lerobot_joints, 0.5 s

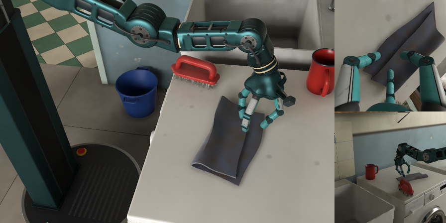R joints 6 61 38 -4 -71 161, 680 -106 39, -20 -25 -95, -96 -12 23, 53, tips 0 -35 152, 30 17 152, -30 17 153. Torso joints 615. Camera 672 -850 807, -20 68 -70, 97 22 -7
{"j1.pos": 5.6, "j2.pos": 61.3, "j3.pos": 38.0, "j4.pos": -4.1, "j5.pos": -70.7, "j6.pos": 161.4, "grip.pos": 36, "thumb_x.pos": 0.0, "thumb_y.pos": -35.2, "thumb_z.pos": 152.1, "index_x.pos": 29.9, "index_y.pos": 17.3, "index_z.pos": 152.3, "middle_x.pos": -29.8, "middle_y.pos": 17.2, "middle_z.pos": 152.5, "t1.pos": 615.3}

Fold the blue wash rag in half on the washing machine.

{"j1.pos": 5.6, "j2.pos": 61.2, "j3.pos": 36.8, "j4.pos": -4.1, "j5.pos": -69.4, "j6.pos": 161.4, "grip.pos": 36, "thumb_x.pos": 0.0, "thumb_y.pos": -35.3, "thumb_z.pos": 152.0, "index_x.pos": 29.5, "index_y.pos": 17.6, "index_z.pos": 152.4, "middle_x.pos": -29.8, "middle_y.pos": 17.8, "middle_z.pos": 152.6, "t1.pos": 615.3}
